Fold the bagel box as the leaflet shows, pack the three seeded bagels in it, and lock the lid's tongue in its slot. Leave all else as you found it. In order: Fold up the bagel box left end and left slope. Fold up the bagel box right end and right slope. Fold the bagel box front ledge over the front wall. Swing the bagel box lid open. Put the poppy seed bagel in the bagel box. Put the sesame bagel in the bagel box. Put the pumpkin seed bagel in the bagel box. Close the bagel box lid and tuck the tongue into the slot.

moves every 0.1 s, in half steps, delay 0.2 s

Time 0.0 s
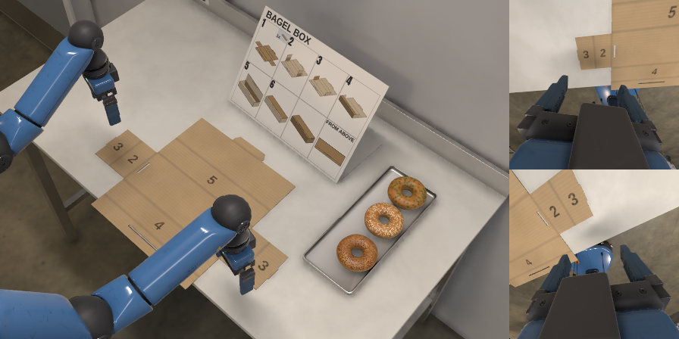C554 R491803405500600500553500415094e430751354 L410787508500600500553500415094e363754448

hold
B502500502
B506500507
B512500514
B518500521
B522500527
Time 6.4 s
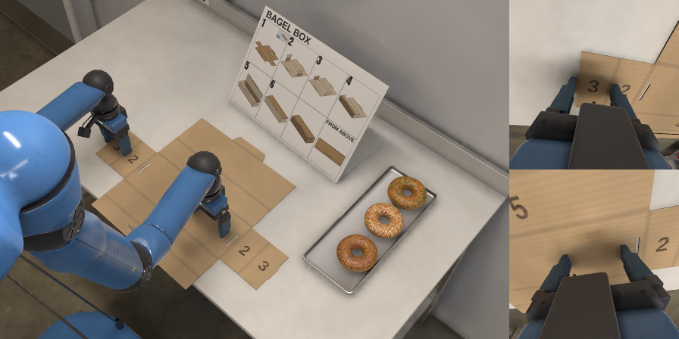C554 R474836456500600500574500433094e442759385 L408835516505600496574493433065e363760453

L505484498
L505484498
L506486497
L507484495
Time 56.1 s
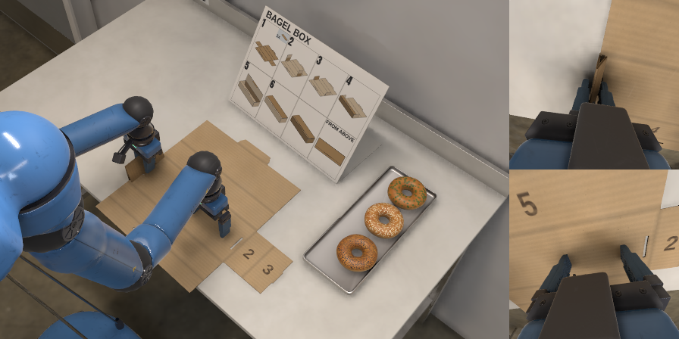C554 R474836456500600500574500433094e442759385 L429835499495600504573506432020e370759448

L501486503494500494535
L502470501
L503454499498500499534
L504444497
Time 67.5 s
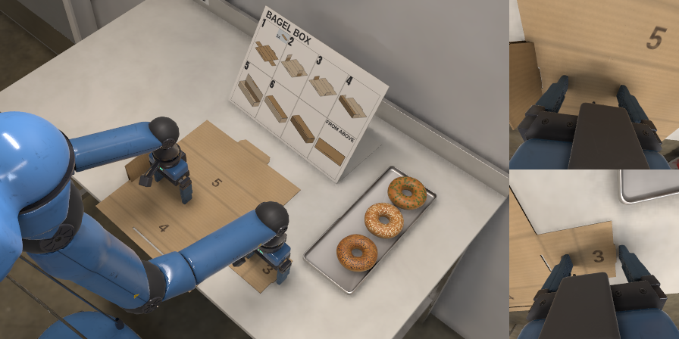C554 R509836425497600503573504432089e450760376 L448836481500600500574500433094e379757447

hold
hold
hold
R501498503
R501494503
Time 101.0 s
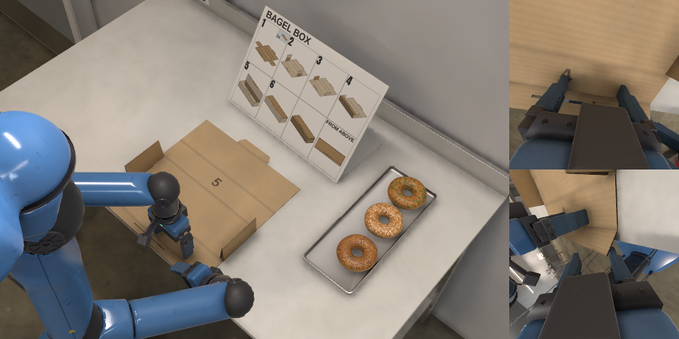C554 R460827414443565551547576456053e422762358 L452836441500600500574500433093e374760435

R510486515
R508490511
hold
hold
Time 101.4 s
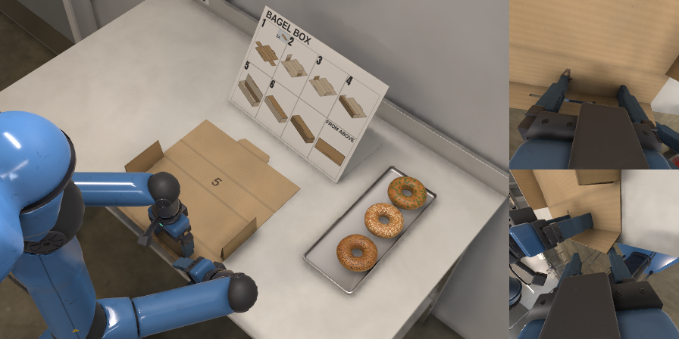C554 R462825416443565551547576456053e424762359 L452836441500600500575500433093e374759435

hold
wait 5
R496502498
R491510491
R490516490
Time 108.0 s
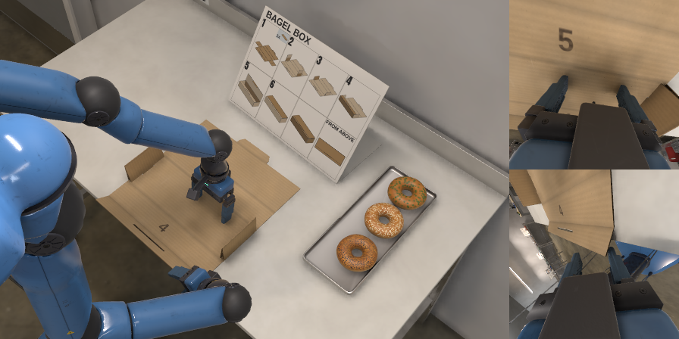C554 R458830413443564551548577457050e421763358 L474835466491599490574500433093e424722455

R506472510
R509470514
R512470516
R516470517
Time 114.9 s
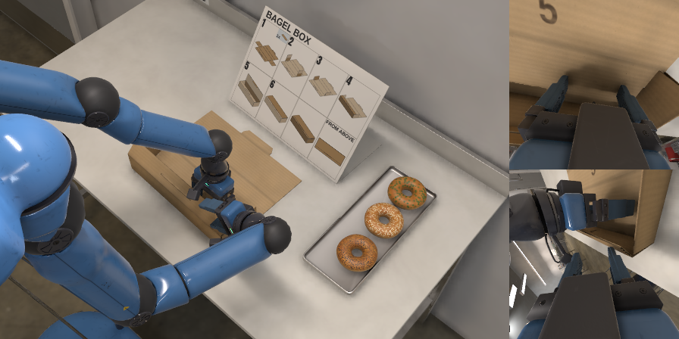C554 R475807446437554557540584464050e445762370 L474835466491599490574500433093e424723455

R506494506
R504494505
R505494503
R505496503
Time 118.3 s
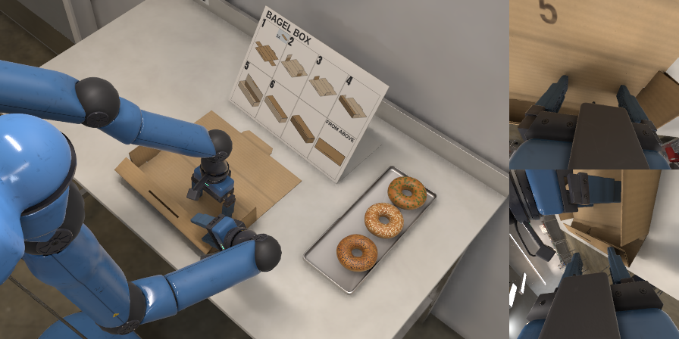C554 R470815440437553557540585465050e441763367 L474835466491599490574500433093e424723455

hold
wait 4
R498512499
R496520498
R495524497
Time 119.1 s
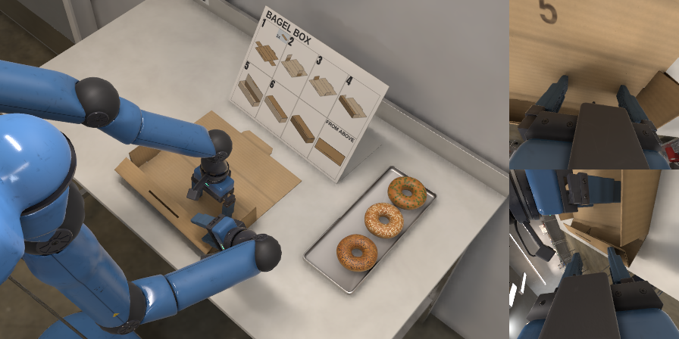C554 R470815440437553557540585465049e441763367 L474835466491599490574500433093e424723455

R494524494
R492522494
R492522494
R494522494
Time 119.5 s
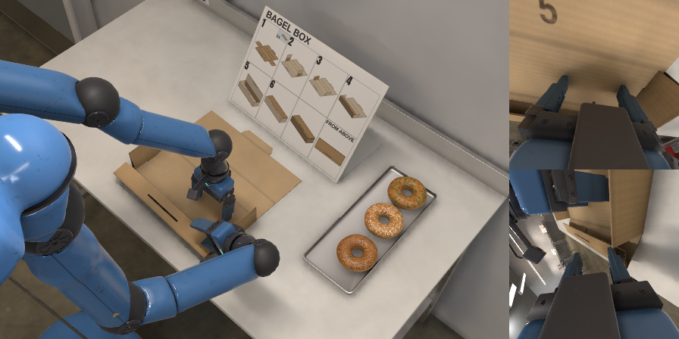C554 R469819439437553557540585465050e441763367 L474835466491599490574500433093e424723455

R494520494
R495518497
R495516497
R496510498
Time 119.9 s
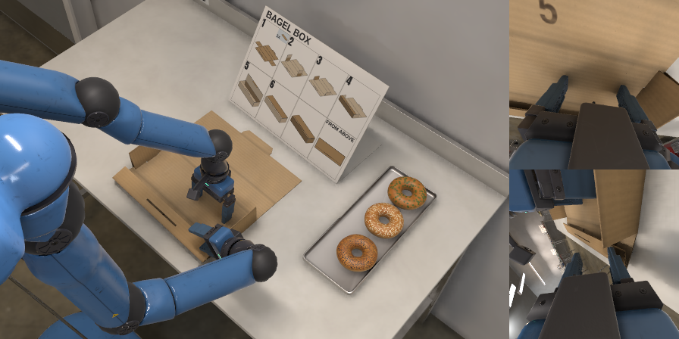C554 R468823438437553557540585465050e441763367 L474835466491599490574500433093e424723455

hold
hold
hold
hold
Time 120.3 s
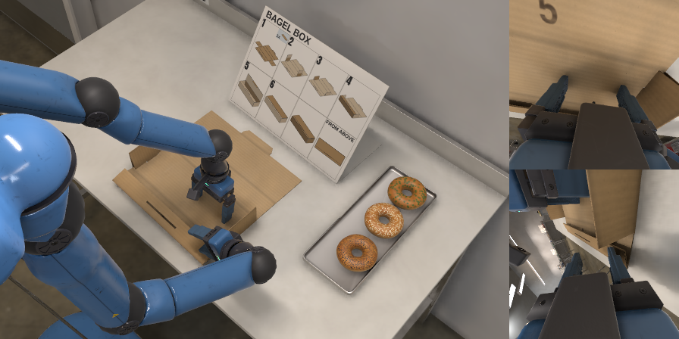C554 R468824438437553557540585465050e441763367 L474835466491599490574500433093e424723455

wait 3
R500498500
R500490500
R500488500
R500490500
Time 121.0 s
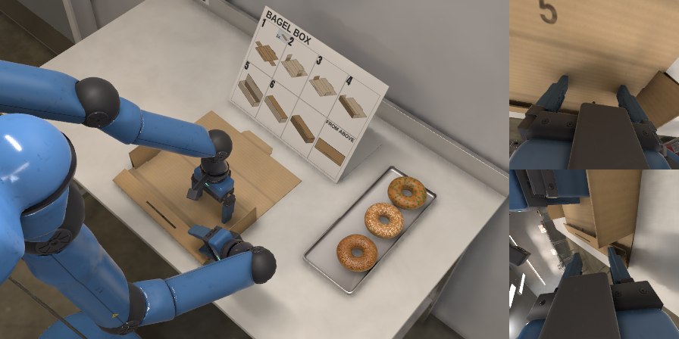C554 R468824438437553557540585465050e440763367 L474835466491599490574500433093e424723455

R500492500 L498500499496500503500
R500492500 L498496499
L497490501496500503500
L500486500495500504500
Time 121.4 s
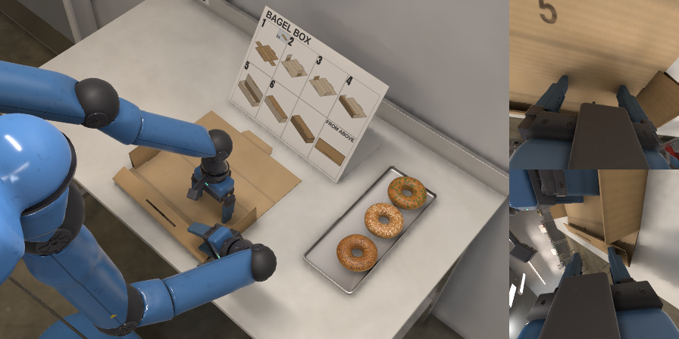C554 R468821438437553557540585465050e440763366 L474835466490599489574500433093e423724455

R498500499 L498484499495500504500
L498482499495500504500
L500476500493500505500
L499474502492500507500
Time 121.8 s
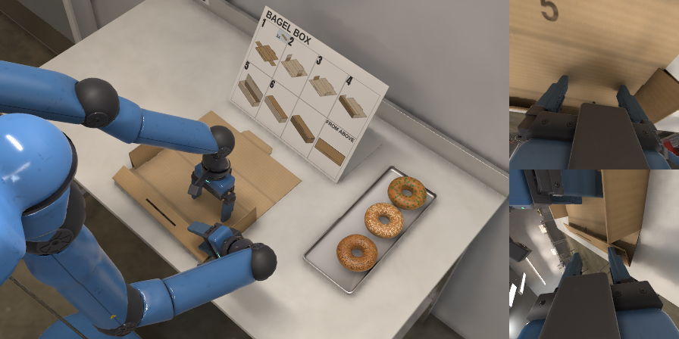C554 R468820438437553557540585465050e439763366 L474833466488598486574500433093e424722456

L507464508494500506500
L511458513495500504500
L520450522
L526446532
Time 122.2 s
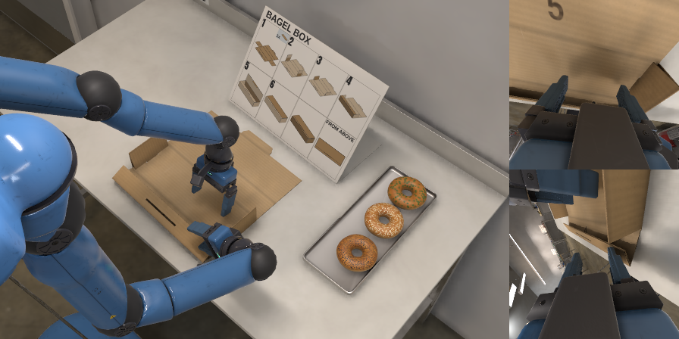C554 R468820438437553557540585465050e439763366 L474827466483597481574500433093e425720458

L530440541503500499500
L529438547505500496500
L531438557506502494500
L532442564507500495500
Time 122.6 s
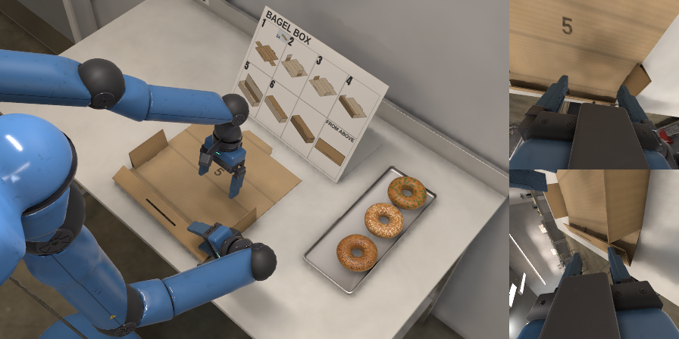C554 R468820438437553557540585465050e439763366 L480815473483597481575500433093e427714461

L523452560507500495500e482528513
L514460550505500496500e486520513
L510466546505500496500e498492517
L510462550506500497500
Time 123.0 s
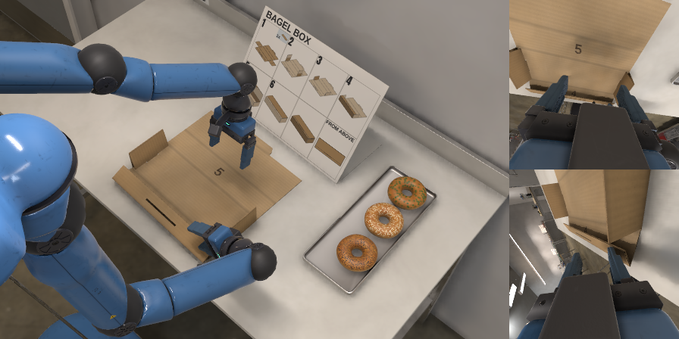C554 R468820438437553557539585465050e439763366 L486802486488598486574500433093e427711466

L508460557506500497500e506460528
L504470543505500496500
L500486521
hold
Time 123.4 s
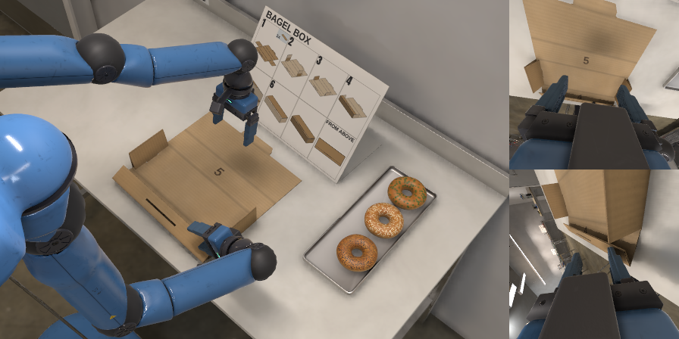C554 R468820438437553557540585465050e439764366 L488793498491599490574500433093e427706471

hold
hold
hold
hold
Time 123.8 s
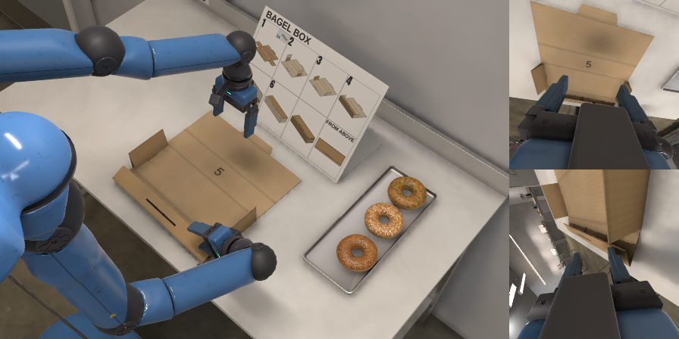C554 R468820438437553557540585465050e439763366 L488792500492599491574500433093e427705472

L503500499
hold
hold
L500500500
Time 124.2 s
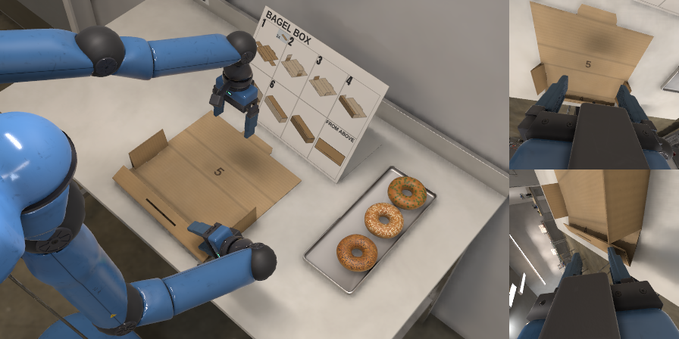C554 R468820438437553557540585465050e439763366 L489792500492599491574500433093e427705472

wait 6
L499504506495498497500
L500510518490492490500
L500518530484486483500e473530529
L500520543482480475500e459548535
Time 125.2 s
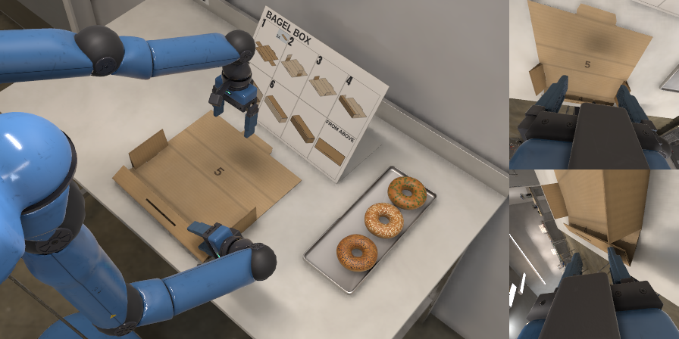C554 R468820438437553557540585465050e439763366 L488792501495599488575496434093e426705473

L498518555479476466500
L492510566479474459500
L487504577477470454500
L480492585479468450500
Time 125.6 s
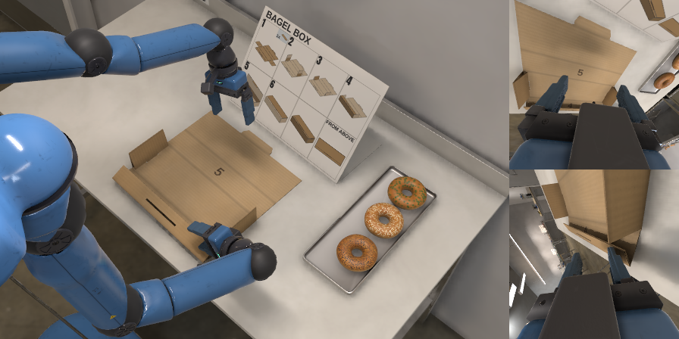C554 R468820438437553557540585465050e439764366 L488796511519595475581471449093e418713480

L471480589484466449500
L459472589489466449500
L452464586491468452500
L451460576494470456500
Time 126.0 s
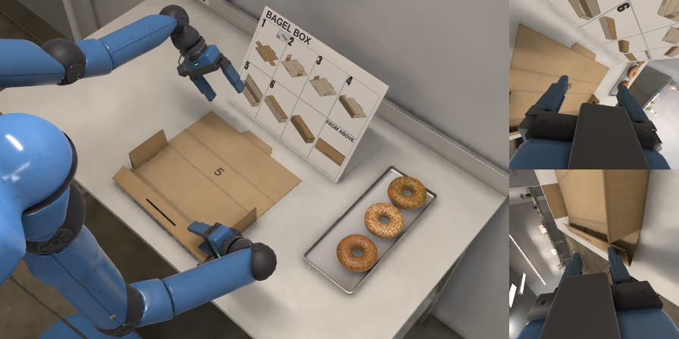C554 R468820438437553557540585465050e439764366 L482794530559576473572436475093e400727487

L453462563497476462500
L459468548500480470500
L469476533499486481500
L483488516498494490500
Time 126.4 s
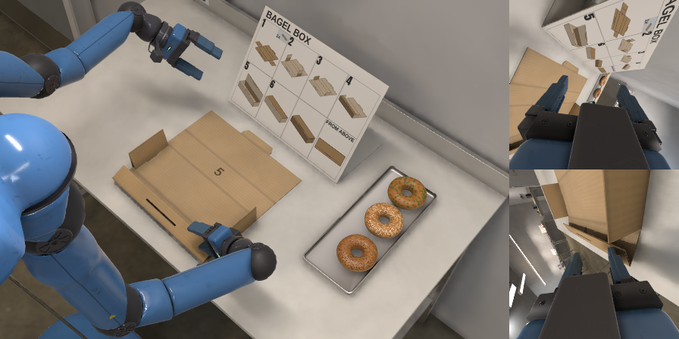C554 R468820438437553557540585465050e439764366 L472785546583553485552415491093e384738488

L495496504500498496500
hold
L502500501
hold
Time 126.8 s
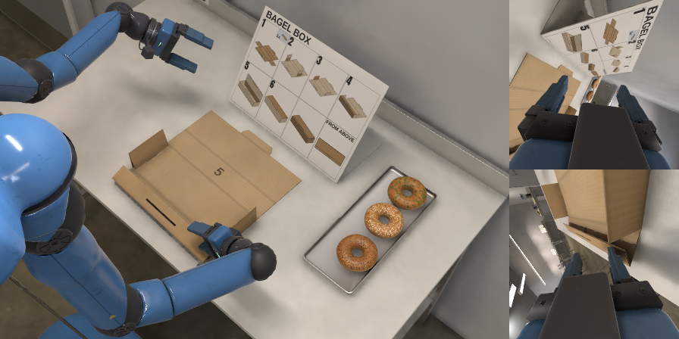C554 R468820438437553557540585465050e439764366 L468783550588547489546412494093e380741487

R498500499
R496492498
R494484494
R493480492
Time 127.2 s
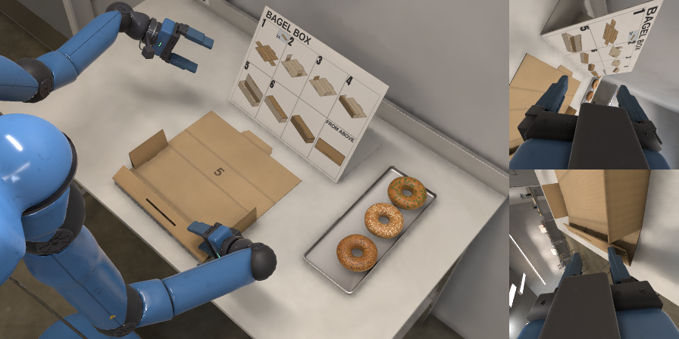C554 R468820438437553557540585465050e439764366 L468783550588547489546412494093e380741487

R491478491
R490478490
R490480490
R488482489
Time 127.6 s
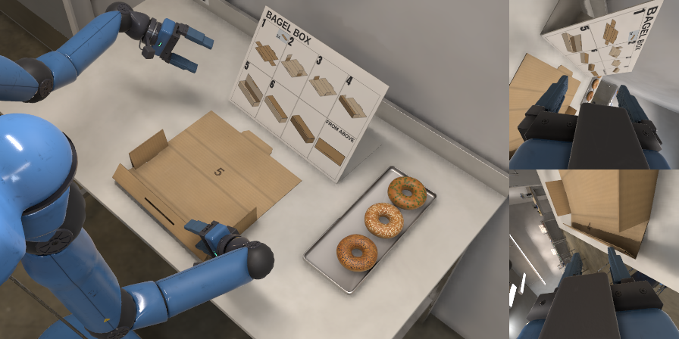C554 R466815436437553557540585464050e436764364 L468783550588547489546412494093e380741487

R489482487
R500476491
R515474501
R536484517
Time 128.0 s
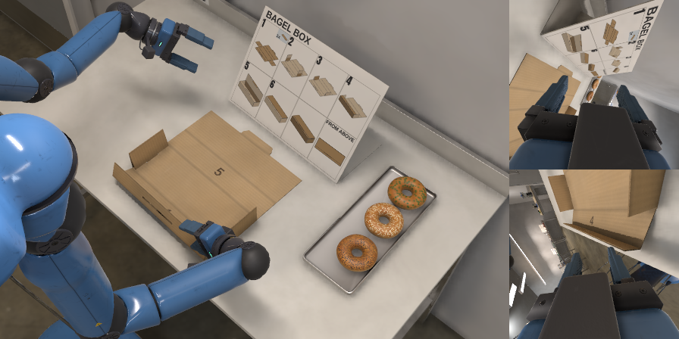C554 R464811433437553557540585464050e432764362 L468783550588547489547412494093e380741487

R552496530
R552510534
R541516529
R519508515
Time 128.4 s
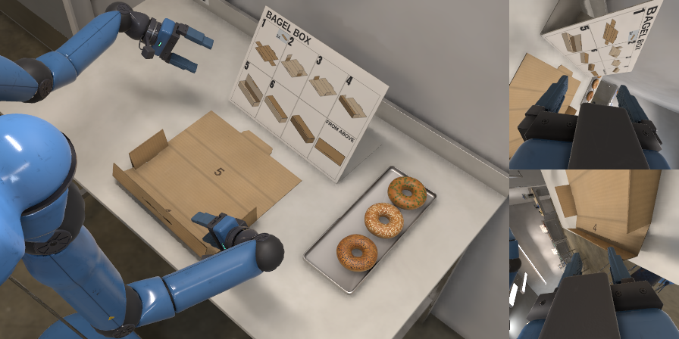C554 R473809438437553557539585465050e439764366 L468783550588547489546412494093e380741487

hold
R498500499
hold
hold
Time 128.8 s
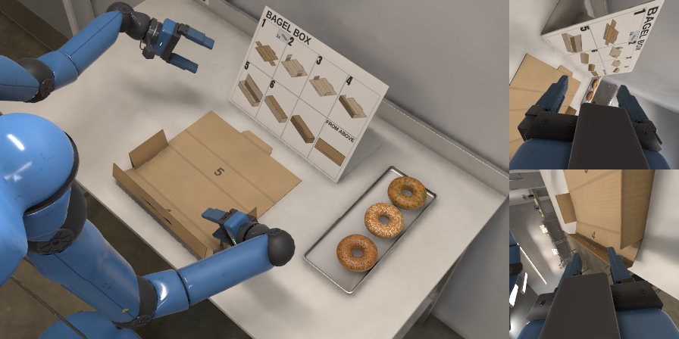C554 R477810441437553557539585465050e445763369 L469783550588547489547412494093e380741487

hold
R502498501 L500504500
Re496510498 L500510500e498512499
Re496520498 L498514499e498520499
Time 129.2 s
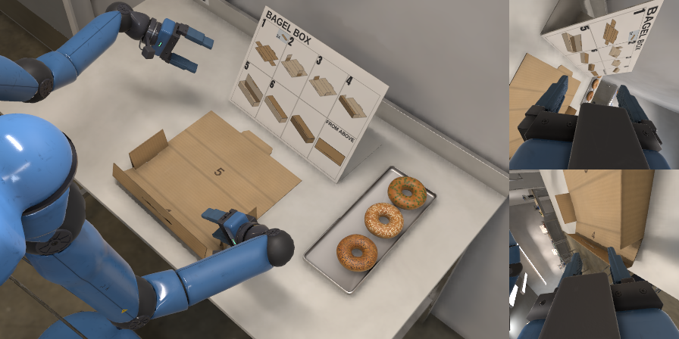C554 R477811441437553557539585464050e445763369 L468783550588547489547412494093e380741487

Re495524497 L498518499e498524499
Re495526497 L500524500e500526500
Re495532497 L500530500e500530500
Re496534498 L500534500e500534500
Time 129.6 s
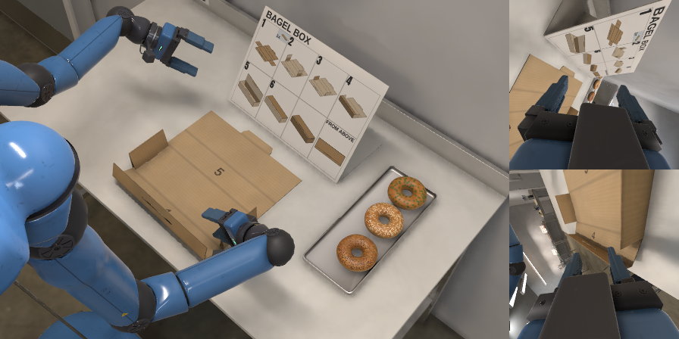C554 R477810441437553557540585464050e445766369 L468787550588547489547412494093e380744487

Re496538498 L500536500e500538500
R498498499e496540498 L500538500e500540500
Re498540499 L500538500e500540500
R500498500e500540500 L500540500e500540500
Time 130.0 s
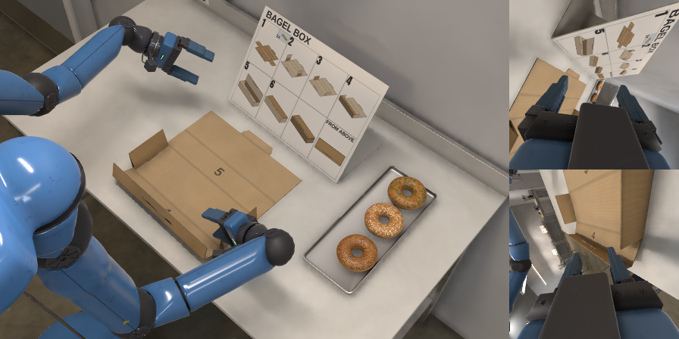C554 R477810441438553557540585464050e444774368 L468795550588547489547412494093e380752487

Re502540501 L500540500e500542500
Re504540502 L500540500e498542499
Re504540502 L500538500e498542499
R500500500e504536502 L500534500e498538499
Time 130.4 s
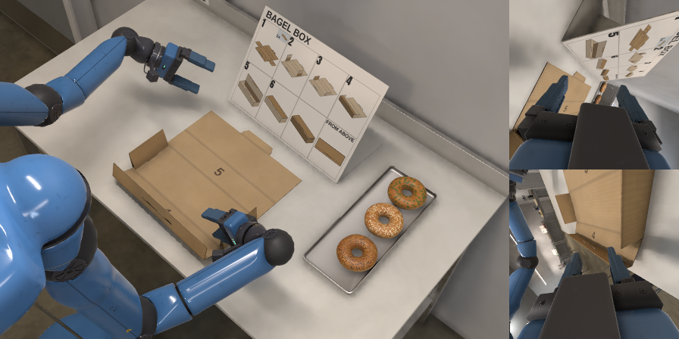C554 R477810441438553557540585464050e444783368 L468804550588547489546412494093e380761487

Re504530502 L499530497e500532500
Re504526502 L499526497e500528500
Re504522502 L500522500e500524500
L500518500
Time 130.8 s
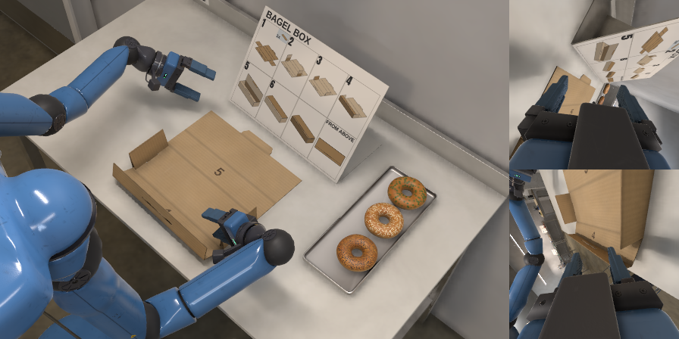C554 R477810441437553557540585464050e444791369 L468812550588547489547412494093e380769487

R500502500e502510501 L500512500e500512500
hold
R498500499
hold
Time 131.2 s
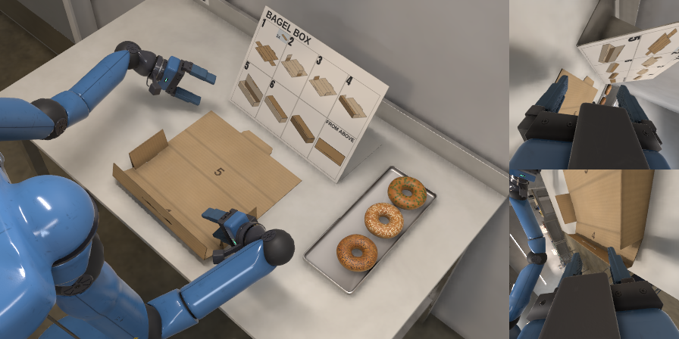C554 R477811441437553557540585464050e445795369 L468815550588547489547412494093e380773487

hold
hold
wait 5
R500504500508500493500
R500508500517500484500
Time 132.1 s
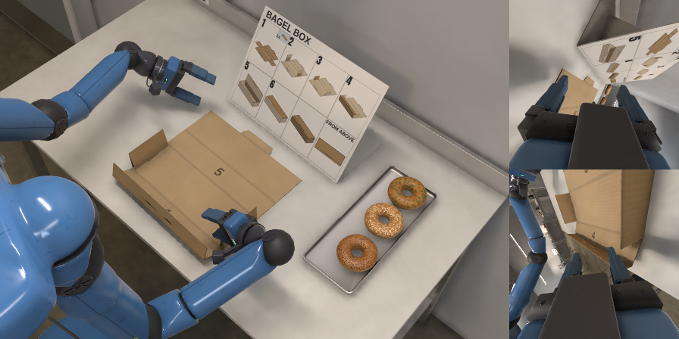C554 R477810441437553557539585464050e445795369 L468815550588547489547412494093e380773487

R499510497519500481500
R499510497518500483500
R500510500512500490500
R502510501
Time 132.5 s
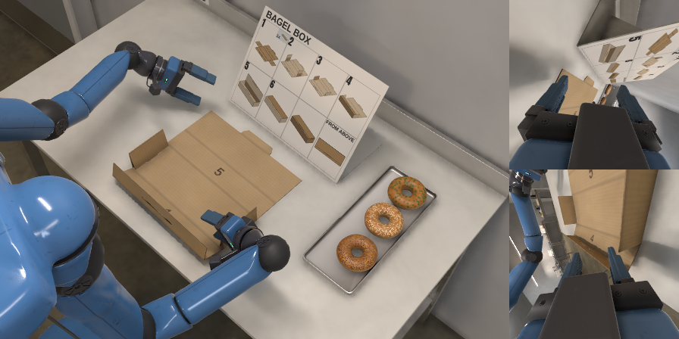C554 R477812441442553562548584473050e441796367 L468815550588547489547412494093e380773487

R500510500
R499508502
R498502499
R495502497
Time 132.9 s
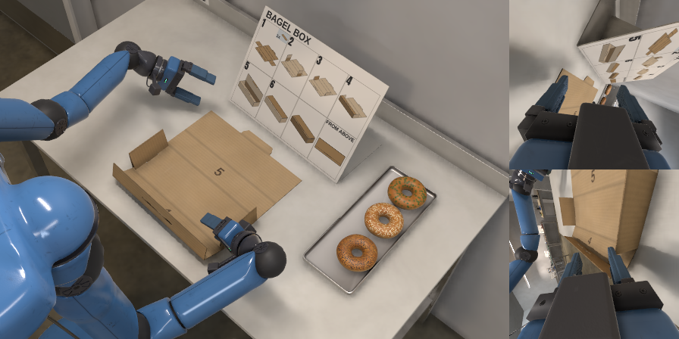C554 R477814441444552565551583478050e439796366 L468815550588547489547412494093e380773487

R496502495
R496502495 L500500500
R496502495
R496500495
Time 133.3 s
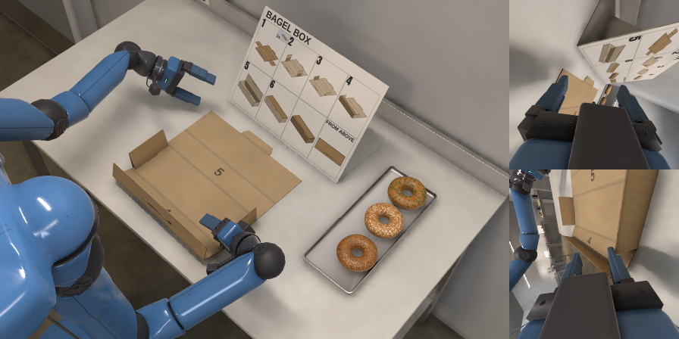C554 R476815440445552565551583478050e439796365 L468815550588547489547412494093e380773487

R496500495
R496502495
R496502495
R496500495
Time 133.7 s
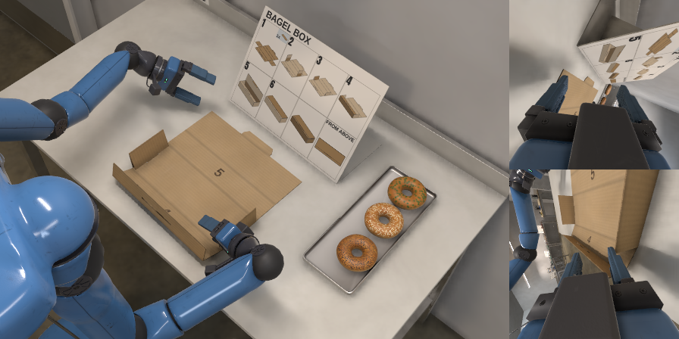C554 R475815439445552565551583478050e438796365 L468815550588547489547412494093e380773487

R496500495
R496500495
hold
hold
